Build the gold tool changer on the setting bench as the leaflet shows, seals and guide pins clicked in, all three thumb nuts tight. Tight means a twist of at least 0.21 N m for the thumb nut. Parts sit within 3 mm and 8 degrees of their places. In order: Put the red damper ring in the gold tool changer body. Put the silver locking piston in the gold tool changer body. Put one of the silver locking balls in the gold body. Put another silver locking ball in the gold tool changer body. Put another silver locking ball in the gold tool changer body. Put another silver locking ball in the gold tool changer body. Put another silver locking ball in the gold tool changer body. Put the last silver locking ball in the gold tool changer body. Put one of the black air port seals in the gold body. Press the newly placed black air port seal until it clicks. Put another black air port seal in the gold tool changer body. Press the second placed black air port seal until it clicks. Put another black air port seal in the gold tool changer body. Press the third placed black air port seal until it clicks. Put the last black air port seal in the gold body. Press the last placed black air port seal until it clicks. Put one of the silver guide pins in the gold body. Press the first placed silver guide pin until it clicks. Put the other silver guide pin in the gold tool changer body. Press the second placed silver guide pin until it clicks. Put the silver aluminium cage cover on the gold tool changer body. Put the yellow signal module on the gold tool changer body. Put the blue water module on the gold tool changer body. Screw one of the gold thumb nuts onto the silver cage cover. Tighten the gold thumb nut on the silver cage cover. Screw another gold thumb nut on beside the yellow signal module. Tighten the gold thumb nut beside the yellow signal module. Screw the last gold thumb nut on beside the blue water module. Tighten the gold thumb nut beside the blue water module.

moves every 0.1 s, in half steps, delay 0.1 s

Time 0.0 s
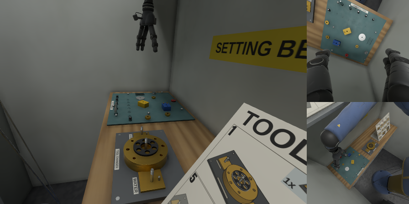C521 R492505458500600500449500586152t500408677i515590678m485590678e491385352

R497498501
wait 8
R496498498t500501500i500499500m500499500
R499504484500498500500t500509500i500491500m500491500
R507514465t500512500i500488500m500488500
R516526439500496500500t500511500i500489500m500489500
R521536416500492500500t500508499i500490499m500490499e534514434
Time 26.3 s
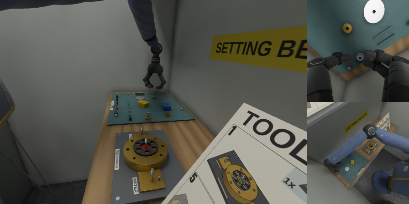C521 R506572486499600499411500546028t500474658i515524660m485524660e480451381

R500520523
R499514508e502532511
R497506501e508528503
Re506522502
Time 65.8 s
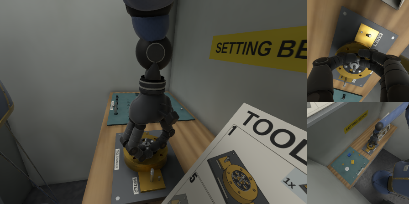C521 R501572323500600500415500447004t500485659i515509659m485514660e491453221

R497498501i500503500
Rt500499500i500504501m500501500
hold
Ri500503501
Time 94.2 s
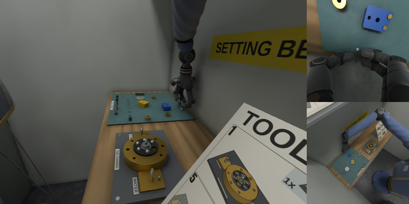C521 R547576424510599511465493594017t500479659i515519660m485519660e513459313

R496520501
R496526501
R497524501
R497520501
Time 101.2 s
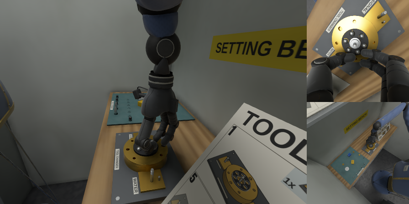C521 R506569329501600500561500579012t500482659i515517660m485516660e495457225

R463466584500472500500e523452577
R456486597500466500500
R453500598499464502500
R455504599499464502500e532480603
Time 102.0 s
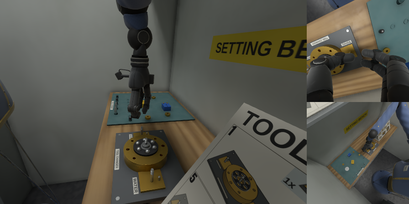C521 R489564367500600499518501598016t500480659i515519660m485518660e506442267

R454504598502464501500e510494606
R453506600502464501500e506498606
R453504598502466501500e501498603
R453504598502466501500e496500603
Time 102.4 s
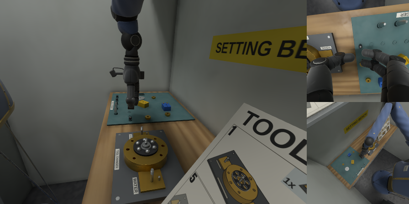C521 R480565388500600499492501600016t500480659i515519660m485518660e507439293

R455504599503466499500e493500602
R455506599503464499500e487502604
R453504598502464501500e484504603
R453504598502466501500e480506601
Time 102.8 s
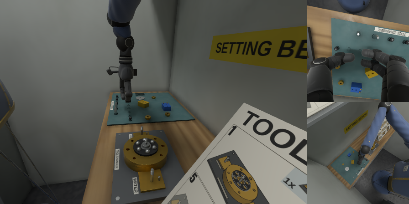C521 R470567410501600499466501594016t500480659i515519660m485518660e505438317

R455506599502466501500e474504599
R453504598502466501500
R453504598503466499500
R455504599503464499500
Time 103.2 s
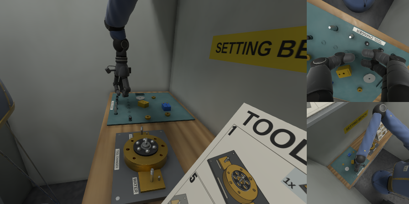C521 R460568431500600499442501582016t500480659i515519660m485518660e498438340

R457506595500466500500e458504591
R457510589500468500500e458508587
R464514576503474499500e466512570
R472516560503480499500
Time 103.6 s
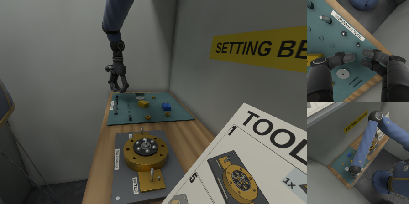C521 R451570452500600499423501564016t500480659i515519660m485518660e489439361

R481518540503486499500
R488520521502492501500
R495514509
R497508501
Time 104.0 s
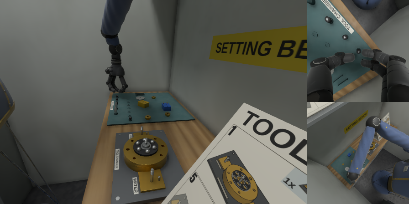C521 R446575462500600499416500555016t500480659i515519660m485518660e484442370

R498502499501500498500
hold
hold
hold
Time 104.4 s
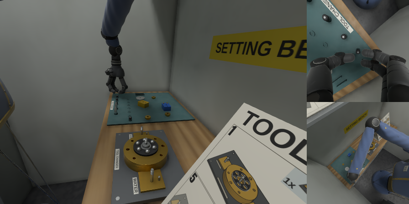C521 R446576462500600500416501554016t500480659i515519660m485518660e484442371

hold
hold
R497510501
R499522504
R499524504
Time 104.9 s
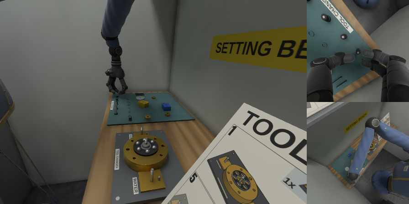C521 R446578462500600500416501554016t500480659i515519660m485518660e484443371

R497518501
hold
R496502501
R497498501
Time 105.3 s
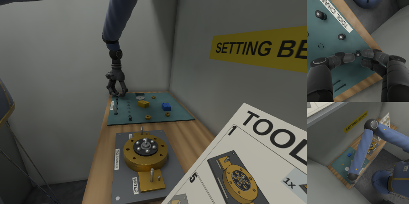C521 R447581462500600500416501554016t500480659i515519660m485518660e485446373

Rt500506500i500494500m500495500
hold
Rm500495500
Rt500504500i500494499m500495500
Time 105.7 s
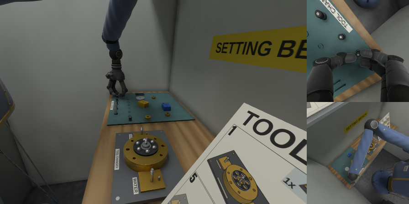C521 R447581463500600500416501554007t500485659i515515661m485515660e485446373

Rt500498500i500499499m500495500
Rm500495500
Rt500500499i500498499m500498500
Rt500503498i500498499m500500499
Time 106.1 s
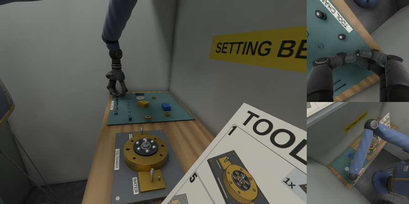C521 R447581463500600500416501554005t500484659i515514660m485509660e485446373

Rt500504498i500497499
hold
Rt500503499
hold
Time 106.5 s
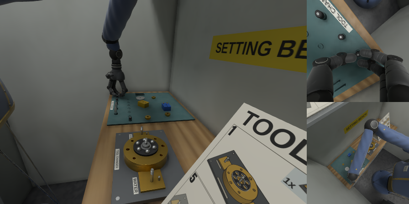C521 R447581463500600500416501554004t500485658i515514661m485510659e485446373

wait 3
R497500501
hold
hold
R497490501
R498478499e496484494
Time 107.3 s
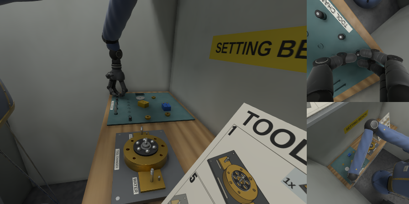C521 R447581463500600500416501554004t500485659i515514661m485510659e485446373

R502466490500496500500
R506462472500494500500
R514466443500488500500
R526472416500480500500
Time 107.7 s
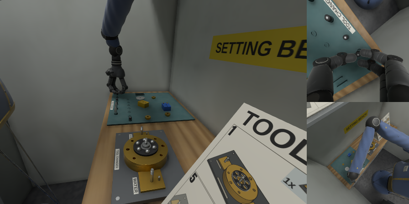C521 R447575460501600500415500552004t500485659i515514661m485510659e485441369

R531480403500476500500e533468414
R531486398497476501500e532472412
R528488400497476501500e532482412
R530490400498478499500e529482408
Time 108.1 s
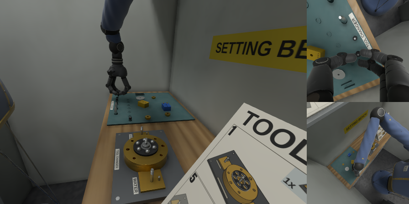C521 R454571440501600501407500538004t500485659i515514661m485510659e492434350

R530490400498478499500e526482407
R528488400497476501500e522484404
R529490398497476501500e521486401
R531490398498476499500e518488398
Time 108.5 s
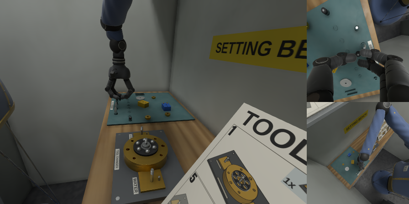C521 R461569418500600500402500521004t500485659i515514661m485510659e498430329

R530490400498476499500e514492397
R530488400498476499500e509494393
R531488398498476499500e506496389
R531488398498476499500e501496387
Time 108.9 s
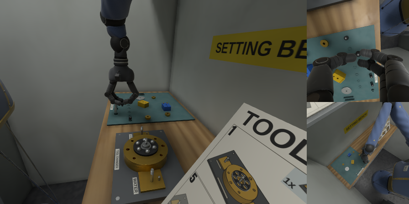C521 R469567395501600501400500502004t500485659i515514661m485510659e501427306

R531490398497476501500e497500386
R529490402497478501500e494506387
R529490402498478499500e489510385
R531488398499476497500e484512381
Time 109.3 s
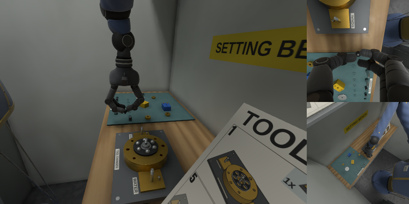C521 R476565373500600501401500484004t500485659i515514661m485510659e501427280

R528490401498476499500e481518382
R527494410498478499500
R524502424496482499500e494552406
R518506439496486499500e499558421
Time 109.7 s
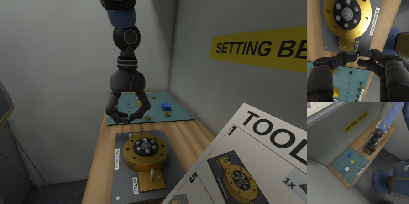C521 R483564351500600501406500467004t500485659i515514661m485510659e497431253

R513514458498492499500
R506516477498496499500
R501510492
R498506499
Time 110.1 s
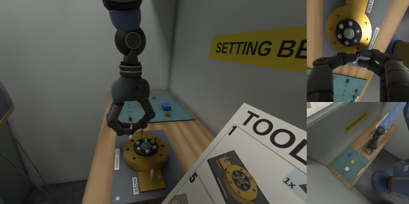C521 R487567341500600501409500460004t500485659i515514661m485510659e496440241

hold
hold
hold
hold
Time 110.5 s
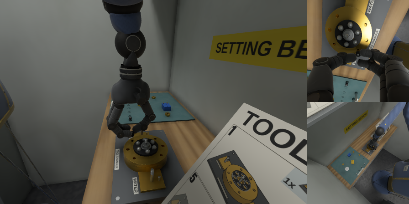C521 R487568340500600500409500460004t500485659i515514661m485510659e497440241

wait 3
R497502501
R497508501
R497512501
R497514501e509528493
